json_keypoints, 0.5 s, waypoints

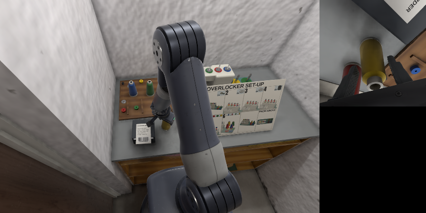R 448 54 79, 21 -17 -96, 63 78 0, 58. Base. Head -7 54. Camera 14 145 817, 58 -8 -81, -13 -99 0
{"arm": {"points": [422.9, 74.7, 194.5, 423.9, 23.9, 79.1, 472.8, 84.1, 79.1]}, "base": [0.0, 0.0, 0.000], "head": [-0.127, 0.942]}

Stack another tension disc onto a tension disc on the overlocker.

{"arm": {"points": [427.1, 74.5, 243.8, 428.3, 23.6, 128.4, 477.0, 84.1, 128.4]}, "base": [0.0, -0.1, 0.000], "head": [-0.126, 0.941]}
